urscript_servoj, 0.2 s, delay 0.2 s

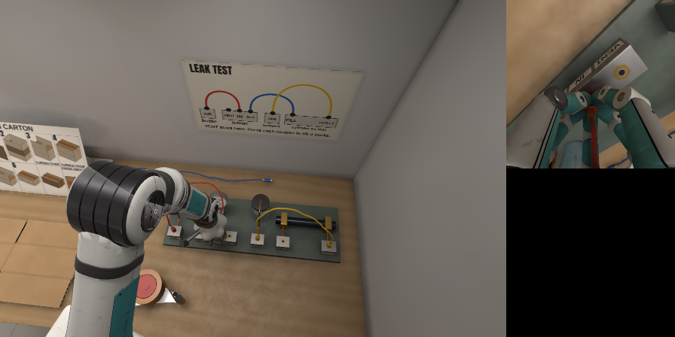R joints -7 42 119 0 13 -2, 510 53 86, 8 1 -100, 99 14 8, 9, tips 0 -12 146, 13 -4 145, 8 10 146, -8 10 146, -11 -4 146. Torso joints 788. Base. Camera 235 -199 1069, 49 19 -85, 37 -93 0
servoj([-0.1145, 0.7389, 2.0849, 0.0024, 0.2326, -0.0271])
rq_move(240)
set_thumb([0.000, -0.012, 0.146])
set_index([0.013, -0.004, 0.145])
set_middle([0.008, 0.010, 0.146])
set_ring([-0.008, 0.010, 0.146])
set_little([-0.011, -0.004, 0.146])
set_torso([0.788])
set_base([0.000, 0.000, 0.0000])

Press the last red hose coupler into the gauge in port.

servoj([-0.1165, 0.7255, 2.0912, -0.0009, 0.2379, -0.0220])
rq_move(239)
set_thumb([0.000, 0.007, 0.133])
set_index([-0.013, 0.004, 0.125])
set_middle([-0.009, -0.013, 0.125])
set_ring([0.009, -0.013, 0.125])
set_little([0.016, 0.005, 0.125])
set_base([0.000, 0.000, -0.0002])
